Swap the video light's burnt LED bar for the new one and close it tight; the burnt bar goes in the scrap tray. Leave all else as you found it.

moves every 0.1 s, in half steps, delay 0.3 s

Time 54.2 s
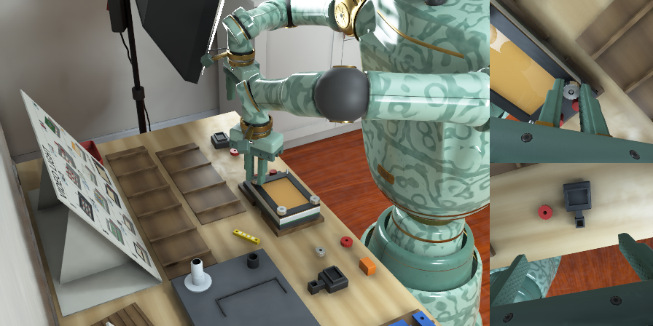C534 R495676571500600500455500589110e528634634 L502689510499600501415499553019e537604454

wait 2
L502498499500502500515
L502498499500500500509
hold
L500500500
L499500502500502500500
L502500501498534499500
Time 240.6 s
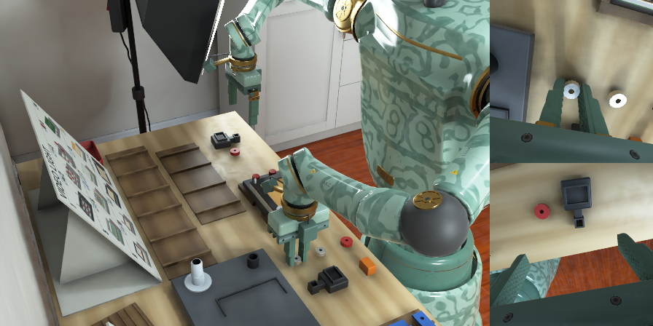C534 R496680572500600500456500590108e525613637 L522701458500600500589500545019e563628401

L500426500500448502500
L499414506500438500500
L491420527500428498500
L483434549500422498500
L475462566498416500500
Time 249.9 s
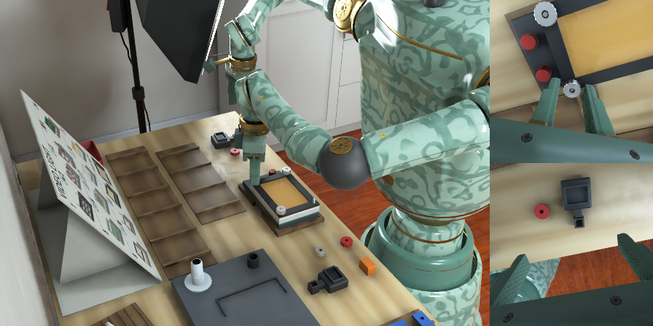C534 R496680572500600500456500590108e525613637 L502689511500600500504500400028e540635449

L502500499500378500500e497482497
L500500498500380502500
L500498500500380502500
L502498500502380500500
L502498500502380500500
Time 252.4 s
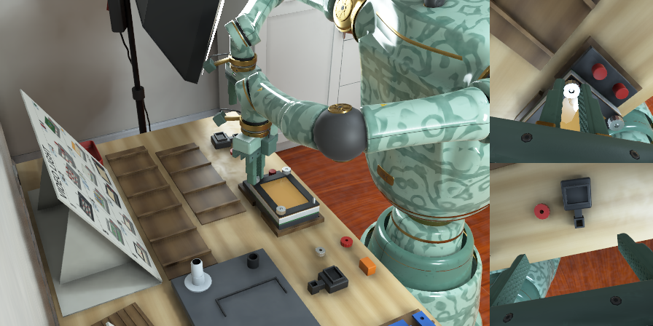C534 R496680572500600500456500590108e525613637 L502689510500600500557500582018e537619449

L500496502500620500500
L501496502500622500500
L501496502500622498500
L501496502500620498500
L501496502500620500500
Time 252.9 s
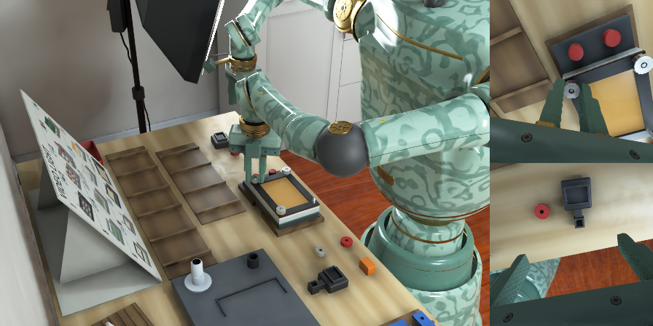C534 R496680571500600500456500590108e525613637 L502689510500600500599500485018e538627448

L500496502500620500500
L500496502500620500500
L500496502500620500500
L500496502500622500500
L500496500500620500500
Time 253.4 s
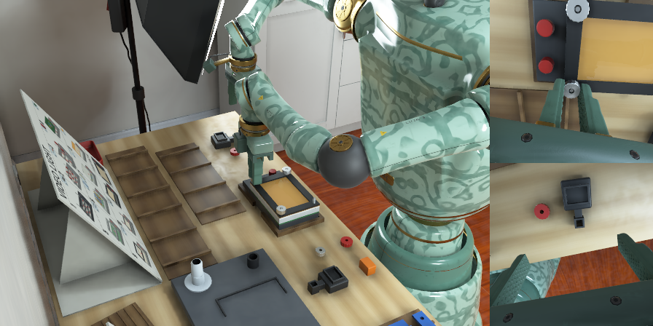C534 R496680571500600500456500590108e525613637 L502689510500600499519499402018e539634449

L500496500500620500500
L500496500500620498500
L500496502500610498500
L500496502500566500500
hold
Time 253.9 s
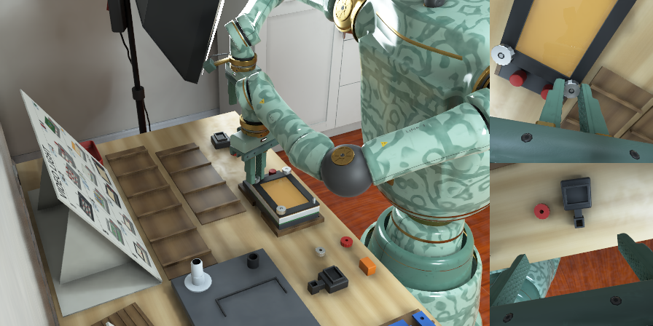C534 R496680572500600500456500590108e525613637 L502689511500600499420499440018e541639450

L500496500500504500500
hold
hold
L500494502500498500514
L500494502500498500510
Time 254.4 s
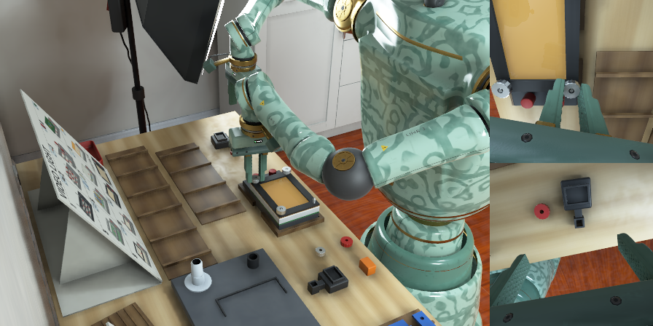C534 R496680571500600500456500590108e525613637 L502689510500600500403500477018e542642451

L500496500
hold
L502500499500488500500
L502500500500446500500e499498498
L500500500502402500500
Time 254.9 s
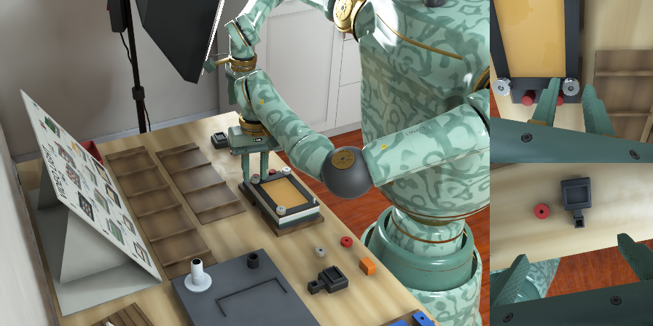C534 R496680572500600500456500590108e525613637 L502688511500600500403500477028e542641452

L500500500501382502500
L502498500500380502500
L502498500500380500500
L502500500500380500500
L500500498500380500500
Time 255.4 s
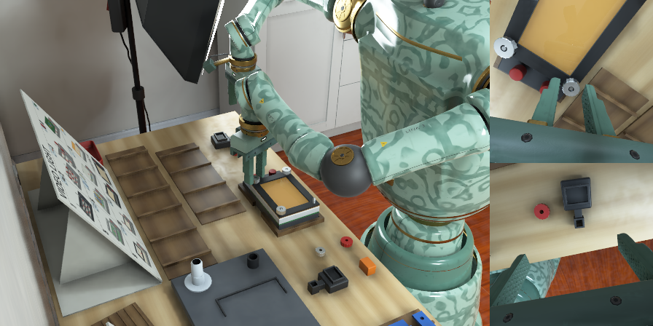C534 R496680572500600500456500590108e525613637 L502689511500600500442500419028e541639450

L502498500502380500500
L502498500502380500500
L502500500500380500500
L500500500500380500500
L500498500500380500500
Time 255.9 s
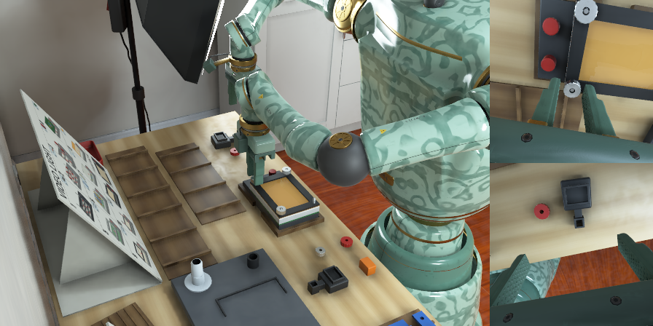C534 R496680572500600500456500590108e525613637 L502689511500600500547500412028e539633449

L500498498500380500500
L502498499500380500500
L502498500502380500500e498480500
L502498500502380500500
L502500500500378500500
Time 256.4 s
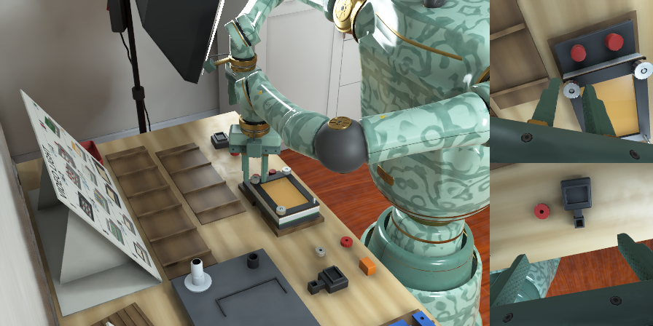C534 R496680572500600500456500590108e525613637 L502689511500600500600500504028e537625449

L500500500500380500500
L500498500500380500500
L502498499500380500500
L502498500500380500500
L502500500500390500482
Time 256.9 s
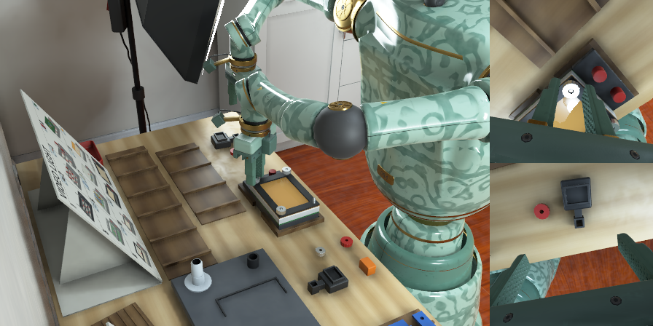C534 R496680572500600500456500590108e525614637 L502689511500600500540500592028e537618449

L500500500500434500500
L500498498500478502500
hold
L500498500500512500500
L500498500500554500500
